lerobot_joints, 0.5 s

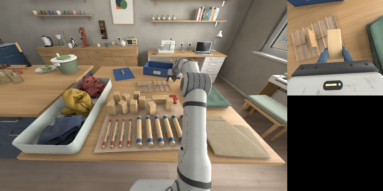R joints 10 43 59 13 51 -6, 828 -98 963, 48 9 -87, -14 -97 -18, 45. Torso joints 361. Base. Head 0 37. Camera 11 149 1407, 80 -1 -60, -1 -100 0
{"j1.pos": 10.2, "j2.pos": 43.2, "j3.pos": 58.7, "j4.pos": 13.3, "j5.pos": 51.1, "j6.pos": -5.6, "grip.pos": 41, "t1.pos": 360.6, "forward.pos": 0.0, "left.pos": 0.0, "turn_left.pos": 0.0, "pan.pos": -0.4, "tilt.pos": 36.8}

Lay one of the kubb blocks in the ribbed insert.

{"j1.pos": 8.5, "j2.pos": 46.9, "j3.pos": 60.0, "j4.pos": 10.6, "j5.pos": 38.4, "j6.pos": -18.3, "grip.pos": 31, "t1.pos": 360.7, "forward.pos": 0.1, "left.pos": 0.0, "turn_left.pos": 0.0, "pan.pos": -0.4, "tilt.pos": 36.9}
